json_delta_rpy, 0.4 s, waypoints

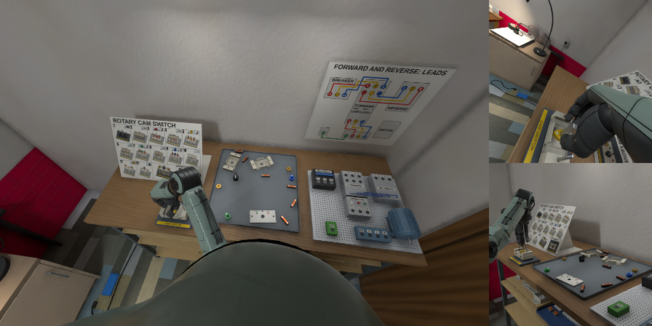R 391 380 93, 0 0 -100, 17 99 0, 27, tips 19 33 148, 27 79 150, 5 80 150, -17 81 146. Base. Camera 103 16 833, 60 13 -79, 21 -98 0

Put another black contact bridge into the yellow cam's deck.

{"arm": {"position": {"x": 6.7, "y": -4.6, "z": 33.4}, "thumb": {"thumb_x": 0.2, "thumb_y": 0.3, "thumb_z": 0.0}, "index": {"index_x": 0.0, "index_y": -0.5, "index_z": 0.0}, "middle": {"middle_x": 0.0, "middle_y": -0.1, "middle_z": -0.1}, "ring": {"ring_x": 0.0, "ring_y": -0.5, "ring_z": 0.0}}}
